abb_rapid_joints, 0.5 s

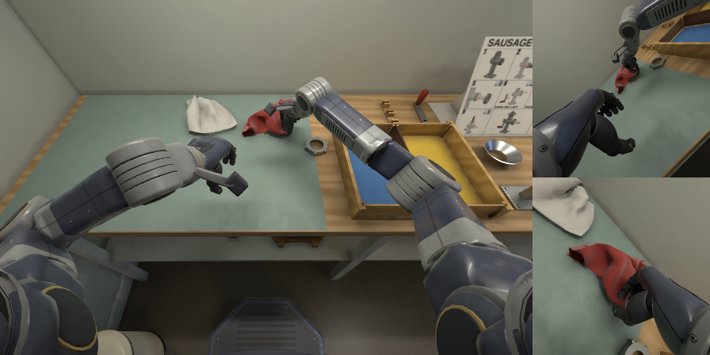R joints 15 66 -66 56 44 -59 21, 680 -67 892, 0 0 -100, 96 28 0, 5, tips 15 32 123, 16 60 124, 6 44 73, -10 40 65, -21 39 59. L joints 42 61 -73 134 36 -99 53, 401 95 1021, 14 -4 -99, -96 26 -14, 60, tips 15 -9 124, 21 -84 125, 4 -84 125, -12 -85 121, -28 -87 109. Torso joints 580. Base. Head 0 55. Camera 106 1 1430, 57 0 -82, 0 -100 0
T_ROB_R: MoveAbsJ [14.7,65.6,-66.2,55.6,44.2,-59.0,21.0], vmax, fine, tool0;
T_ROB_R: g_MoveTo 5.4;
T_ROB_R: Set_thumb [15.4,31.7,123.4];
T_ROB_R: Set_index [15.7,60.3,124.1];
T_ROB_R: Set_middle [6.2,43.8,72.8];
T_ROB_R: Set_ring [-9.8,40.3,64.9];
T_ROB_R: Set_little [-21.4,39.2,58.9];
T_ROB_L: MoveAbsJ [42.5,60.9,-72.6,134.4,36.5,-99.0,53.3], vmax, fine, tool0;
T_ROB_L: g_MoveTo 59.6;
T_ROB_L: Set_thumb [15.4,-9.2,123.9];
T_ROB_L: Set_index [20.9,-83.8,125.0];
T_ROB_L: Set_middle [3.7,-83.9,125.2];
T_ROB_L: Set_ring [-12.3,-84.5,121.2];
T_ROB_L: Set_little [-27.8,-87.2,109.3];
Set_torso [580.0];
Set_base [0.0,0.0,0.0];
Set_head [0.0,54.9];

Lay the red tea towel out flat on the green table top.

T_ROB_R: MoveAbsJ [14.0,64.3,-66.2,53.6,43.5,-56.7,20.5], vmax, fine, tool0;
T_ROB_R: g_MoveTo 11.5;
T_ROB_R: Set_thumb [14.7,28.6,124.4];
T_ROB_R: Set_index [15.4,65.8,125.7];
T_ROB_R: Set_middle [6.2,43.8,74.1];
T_ROB_R: Set_ring [-9.8,40.3,66.2];
T_ROB_R: Set_little [-21.1,39.2,59.8];
T_ROB_L: MoveAbsJ [42.5,60.9,-72.6,134.3,36.5,-98.9,53.3], vmax, fine, tool0;
T_ROB_L: g_MoveTo 60.0;
T_ROB_L: Set_thumb [15.5,-9.0,123.9];
T_ROB_L: Set_index [20.8,-83.1,125.0];
T_ROB_L: Set_middle [3.8,-83.5,125.2];
T_ROB_L: Set_ring [-12.3,-84.7,121.2];
T_ROB_L: Set_little [-28.0,-87.0,109.4];
Set_base [0.0,0.1,0.0];
Set_head [-0.1,54.9];
